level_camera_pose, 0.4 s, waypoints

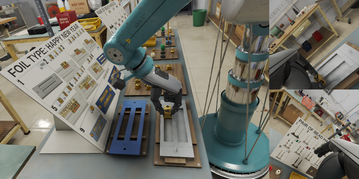R 78 60 954, 0 100 0, -92 0 38, 96, tips 15 -12 123, 21 106 124, 4 106 125. L 53 332 361, 0 100 0, -100 0 10, 6, tips 15 -32 124, 16 -60 126, 6 -45 64. Base. Camera 379, -7 56 82, 99 13 0
R520515488500600500408500538096t500500500i500500500m500500500 L513583340500600500400500510006t500500500i500500500m500500500 B500500500

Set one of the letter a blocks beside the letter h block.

L513585340500600500400500510000t501493498i501506498 B499500500
